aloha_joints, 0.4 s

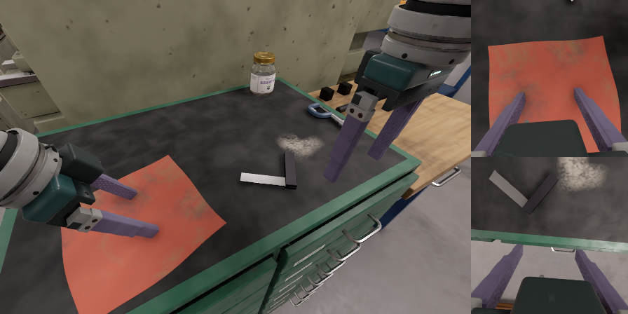R joints 15 56 -23 118 59 -101 37, 270 -280 992, 0 0 -100, 0 -100 0, 80. L joints 52 19 -75 67 73 -56 -37, 391 15 916, 9 -43 -90, -98 -21 0, 74. Torso joints 701. Head -28 44. Camera 173 -39 1191, 64 -34 -69, -47 -88 0
[0.915, 0.333, -1.317, 1.169, 1.267, -0.971, -0.651, 0.93, 0.268, 0.986, -0.404, 2.066, 1.032, -1.761, 0.639, 1.00, 0.701, -0.488, 0.765]

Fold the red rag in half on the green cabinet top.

[0.907, 0.327, -1.318, 1.154, 1.266, -0.963, -0.660, 0.93, 0.266, 0.987, -0.403, 2.067, 1.033, -1.761, 0.640, 1.00, 0.701, -0.488, 0.766]
